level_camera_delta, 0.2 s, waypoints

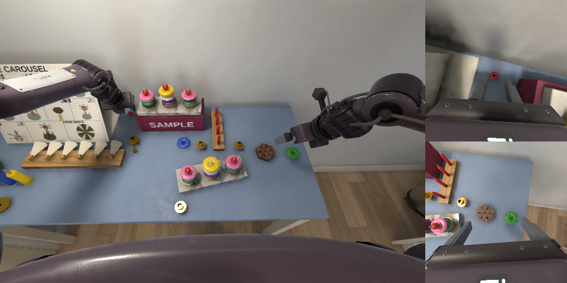R 267 484 340, -11 91 41, 97 0 26, 110. L -370 584 557, -8 91 42, 98 0 18, 38. Base. Head -2 56. Camera 637, 0 83 55, 100 0 0

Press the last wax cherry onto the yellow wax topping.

R500500500 L498505502 B500500500
